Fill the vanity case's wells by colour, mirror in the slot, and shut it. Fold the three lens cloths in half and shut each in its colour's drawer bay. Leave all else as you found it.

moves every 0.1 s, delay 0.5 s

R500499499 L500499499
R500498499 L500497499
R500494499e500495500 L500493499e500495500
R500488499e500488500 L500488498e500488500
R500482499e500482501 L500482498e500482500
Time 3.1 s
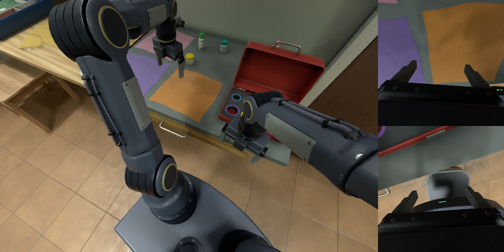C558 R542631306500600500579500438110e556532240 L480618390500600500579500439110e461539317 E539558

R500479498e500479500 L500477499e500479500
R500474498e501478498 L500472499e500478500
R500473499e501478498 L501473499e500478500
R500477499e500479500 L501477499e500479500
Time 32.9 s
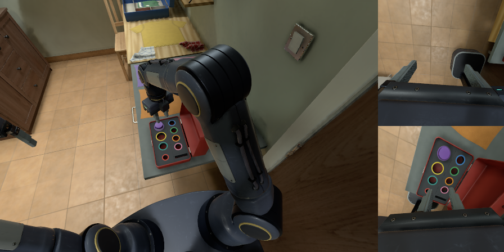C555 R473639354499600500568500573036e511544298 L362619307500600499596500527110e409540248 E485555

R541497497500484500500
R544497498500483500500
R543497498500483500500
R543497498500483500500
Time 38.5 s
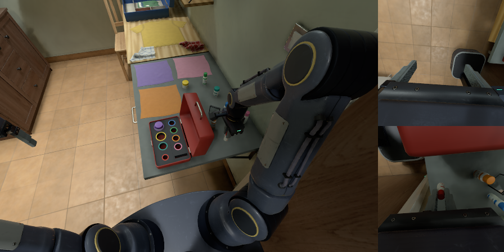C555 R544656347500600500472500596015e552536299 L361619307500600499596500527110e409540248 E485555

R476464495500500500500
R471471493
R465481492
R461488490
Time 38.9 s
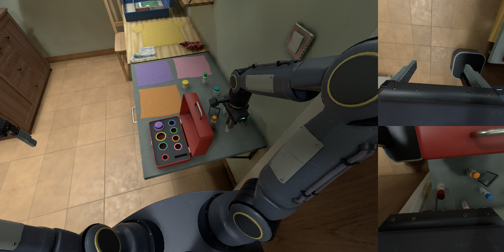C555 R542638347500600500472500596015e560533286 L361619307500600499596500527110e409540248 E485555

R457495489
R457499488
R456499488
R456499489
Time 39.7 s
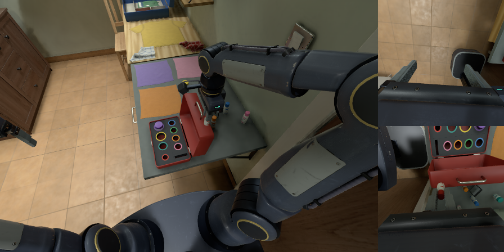C555 R514620340500600500472500596015e557532283 L361619307500600499596500527110e409540248 E485555

R468522491
R474528492
R478535492
R482538493
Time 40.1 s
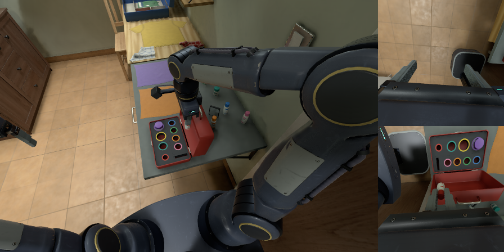C555 R497620336500600500472500596015e548532285 L361619307500600499596500527110e409540248 E485555

R484541494
R485543495
R488544495
R492544496
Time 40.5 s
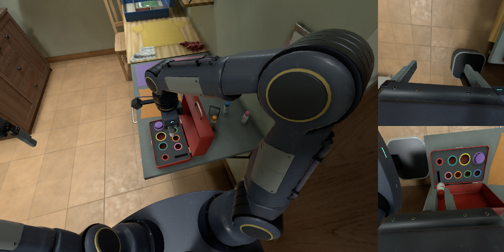C555 R483631332500600500472500596015e533534289 L361619307500600499596500527110e409540248 E485555

R497540497
R500535499e477514511
R502527500
R502518500
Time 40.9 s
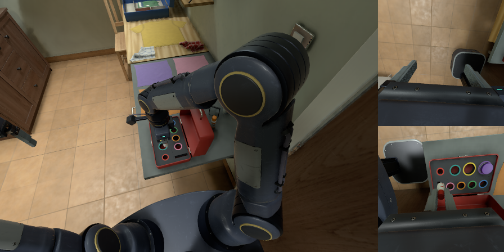C555 R476646330500600500472500596015e523537293 L361619307500600499596500527110e409540248 E485555

R502510500
hold
hold
hold
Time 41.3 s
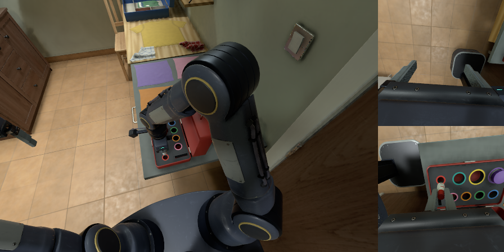C555 R474663329500600500472500596015e512543299 L362619307500600499596500527110e409540248 E485555

R501500499
R500502498
R499504497
R499505498
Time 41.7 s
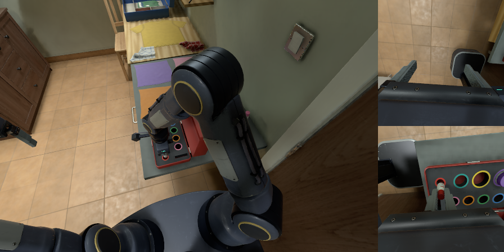C555 R474668329500600500472500596015e509546301 L362619307500600499596500527110e409540248 E485555

R500505499
R500504499
R501504499
R501505499
R501506499
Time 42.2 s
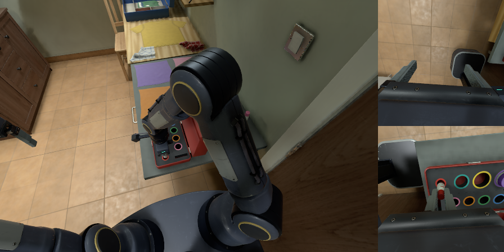C555 R474669329500600500472500596015e508546301 L362619307500600499596500527110e409540248 E485555

R501505500
R501505500
R501505500
R501506499
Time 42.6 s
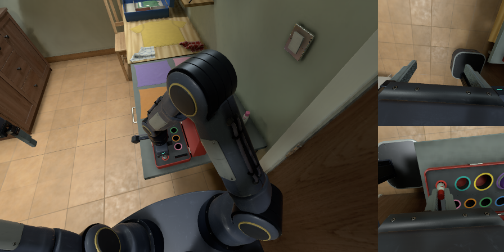C555 R473671329500600500472500596015e507548302 L362619307500600499596500527110e409540248 E485555

R501506499
R501506499
R501505500
R501504500
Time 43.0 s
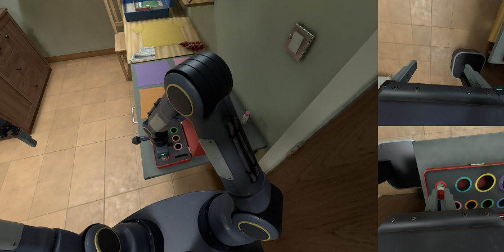C555 R473674329500600500472500596015e506549303 L362619307500600499596500527110e409540248 E485555

R501502499
R501499499
hold
hold
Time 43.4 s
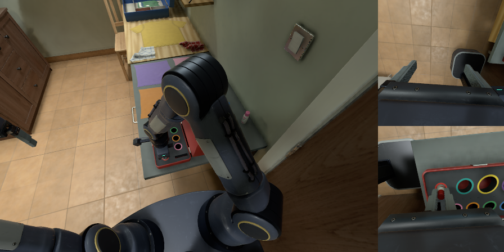C555 R473677329500600500472500596015e504551304 L362619307500600499596500527110e409540248 E485555

hold
hold
hold
R501499500500500500514
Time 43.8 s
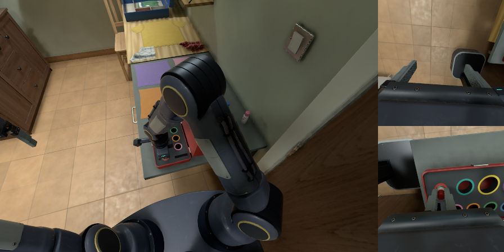C555 R473677329500600500472500596015e504551304 L362619307500600499596500527110e409540248 E485555

hold
hold
R501500499
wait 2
R501489499
R501478499
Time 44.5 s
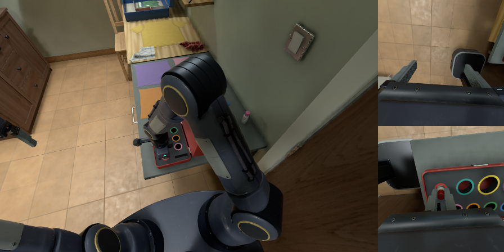C555 R473677329500600500472500596021e504551304 L362619307500600499596500527110e409540248 E485555

R502464499
R503457499
R505453501
R507454503
R510454505
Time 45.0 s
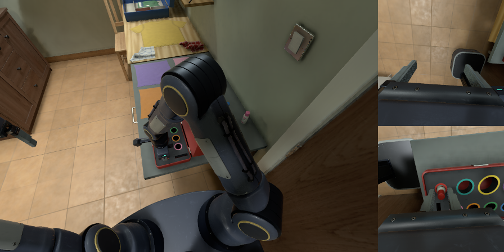C555 R473676329500600500472500596029e504550304 L362619307500600499596500527110e409540248 E485555

R512456505
R514456506e527488486
R516459507500500500513
R519466510
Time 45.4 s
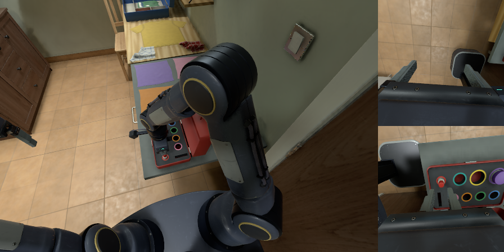C555 R474660329500600500472500596029e514542298 L362619307500600499596500527110e409540248 E485555

R524474514
R530482519
R535488523
R538493524
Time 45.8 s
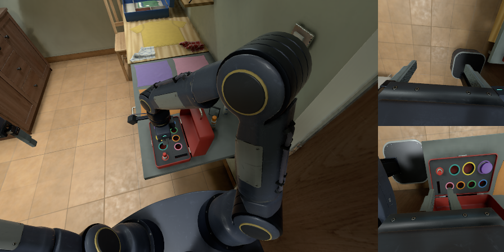C555 R479639332500600500472500596029e530535291 L361619307500600499596500527110e409540248 E485555

R541496525
R540498525
R540498525
R539498526
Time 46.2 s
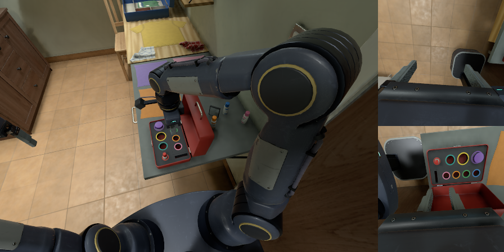C555 R487630337500600500472500596042e537533290 L361619307500600499596500527110e409540248 E485555

R538499527e504503508
R538499527
R537498526
R537500526
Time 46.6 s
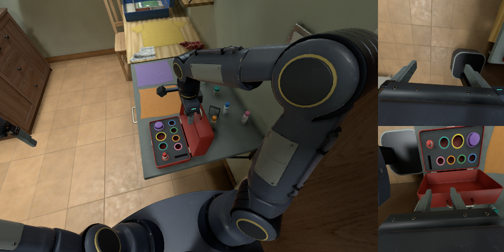C555 R505628349500600500472500596042e546534293 L361619307500600499596500527110e409540248 E485555

R533504525
R526513524
R518521522
R510531520
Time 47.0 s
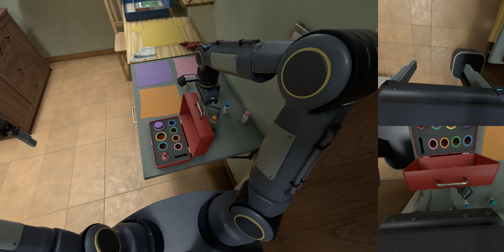C555 R518628359500600500472500596042e547535295 L361619307500600499596500527110e409540248 E485555

R504536518
R502542515
R501543510
R501540504e490515521
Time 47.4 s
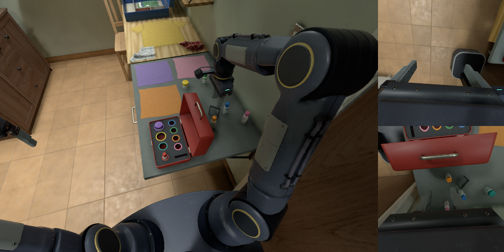C555 R532631371500600500472500596042e547539304 L361619307500600499596500527110e409540248 E485555

R501535500
R501527498
R501518498
R500509498
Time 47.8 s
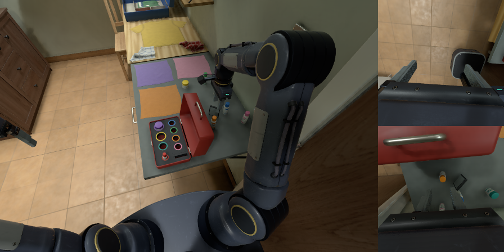C555 R534644378500600500472500596042e545544313 L361619307500600499596500527110e409540248 E485555

hold
hold
hold
R501503500
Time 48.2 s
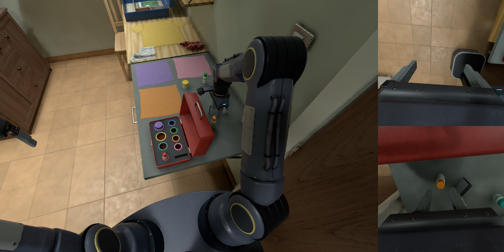C555 R534660379500600500472500596042e541550321 L361619307500600499596500527110e409540248 E485555

R500508500
R500514500
R501516499
R501517499
R501516499
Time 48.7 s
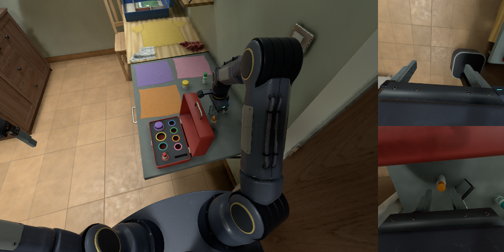C555 R534662379500600500472500596042e541550321 L361619307500600499596500527110e409540248 E485555

R500514499
R500509499
R500503499500500500500
hold
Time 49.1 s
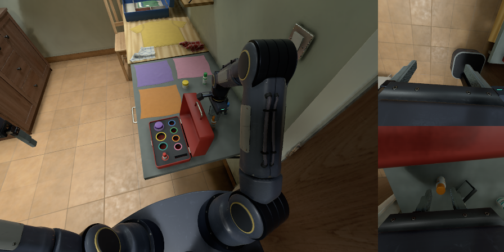C555 R534667379500600500472500596042e541553324 L361619307500600499596500527110e409540248 E485555

hold
R501500500500500500460
R501500500500500500460
R501500499500500500460
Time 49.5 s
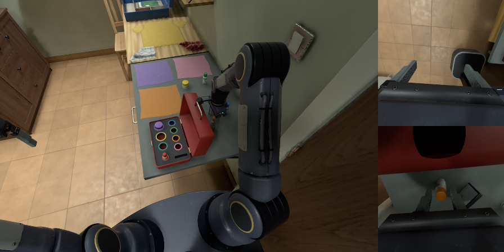C555 R534672379500600500472500596042e540556327 L361619307500600499596500527110e409540248 E485555

R500499499500500500460
hold
hold
hold
hold
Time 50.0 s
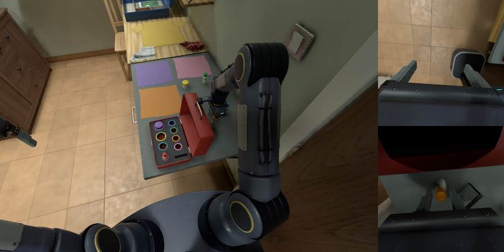C555 R534673379500600500472500596032e540556327 L361619307500600499596500527110e409540248 E485555

R501488499
R501475498
R501461498
R502455499e503481479
R502451500
R500454499500501500500
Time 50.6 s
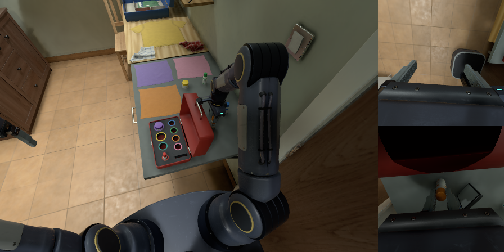C555 R534673379500600500472500596021e540556327 L361619307500600499596500527110e409540248 E485555

R500457498500507500500
R499460498500513500500
R499465498500517500500
R499467498500519500500
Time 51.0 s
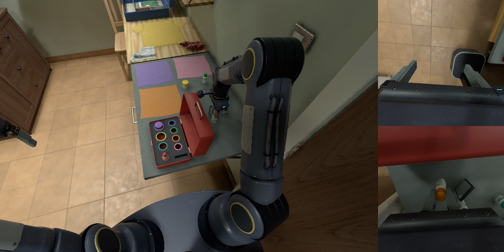C555 R534657379500600500472500596021e542547318 L361619307500600499596500527110e409540248 E485555

R499468499500519500500
R499469499500519500500
R499469499500519500500
R499469499500519500500
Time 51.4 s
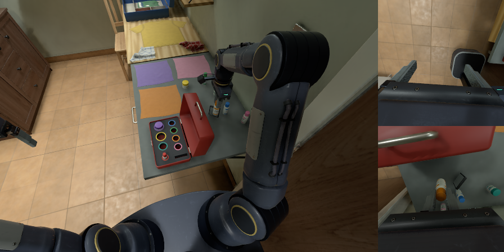C555 R534641378500600500481500598021e544543312 L361619307500600499596500527110e409540248 E485555

R498470498499519501500
R499471497499519501500e495497493
R497473496500519500500
R495477495500518500500
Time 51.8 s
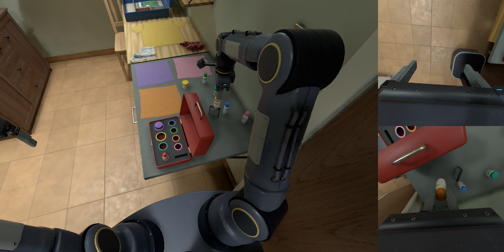C555 R533627378500600501511499599021e544539305 L361619307500600499596500527110e409540248 E485555

R490484494500518500500
R487490493500519500500
R483495491500519500500
R482498490500518500500
